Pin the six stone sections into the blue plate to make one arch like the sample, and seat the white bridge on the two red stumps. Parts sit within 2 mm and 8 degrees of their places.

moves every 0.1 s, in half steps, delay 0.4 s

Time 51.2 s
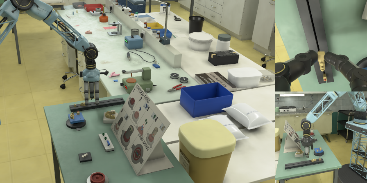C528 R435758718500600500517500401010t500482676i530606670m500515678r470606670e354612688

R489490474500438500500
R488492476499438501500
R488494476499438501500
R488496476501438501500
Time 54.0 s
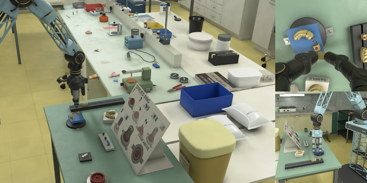C528 R418753684500600498486502599010t500482676i530606670m500515678r470606670e371590637

R497518497500488500500
R499510499
R500506500
R500504500
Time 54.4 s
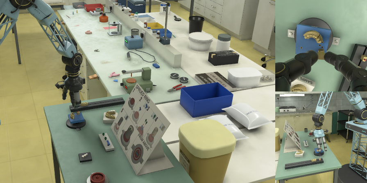C528 R416755679501600498451502587010t500482676i530606670m500515678r470606670e373590633

hold
R500500500
hold
hold
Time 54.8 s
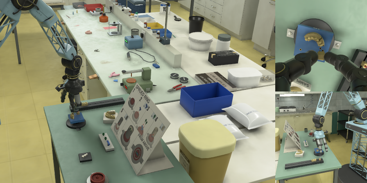C528 R416758679501600498447502584010t500482676i530606670m500515678r470606670e375592633

R501500501501500501500
R504502502503498503500
R504506502506498503500
R503508500
R500508500
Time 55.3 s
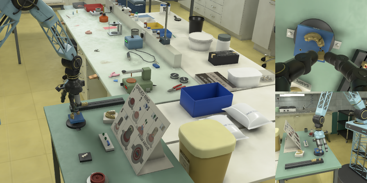C528 R416758679501600498447502585010t500482676i530606670m500515678r470606670e375592633

R500508500
R500510500
R500510500
R500508500
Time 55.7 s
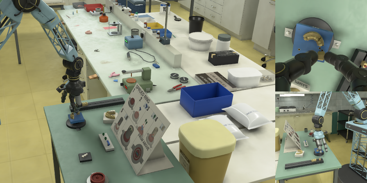C528 R416759679499600500446499584010t500482676i530606670m500515678r470606670e377593631

R500506500
hold
hold
R500500500
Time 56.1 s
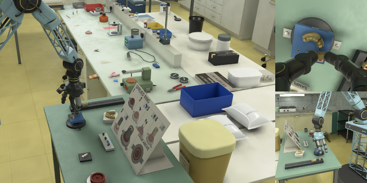C528 R416761680499600500446499584010t500482676i530606670m500515678r470606670e378594632

R500502500
R500504500
R500506500
R500506500
R500508500
R500508500
